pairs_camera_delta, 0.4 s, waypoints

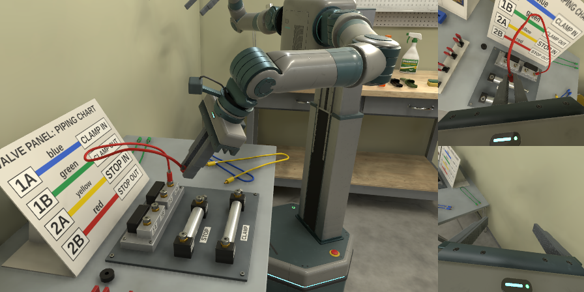R -115 -651 1605, -68 73 -7, -57 -48 67, 128. L -65 49 727, -49 68 55, -26 -72 65, 13. Base. Camera 549, 0 -91 -41

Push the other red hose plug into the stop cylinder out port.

R: position x=+0 y=+0 z=+0 | L: position x=-9 y=+58 z=-33 rotation rx=-15.4 ry=+5.2 rz=+24.6 grip=-13 | base forward=+0 left=+0 turn_left=+0.0
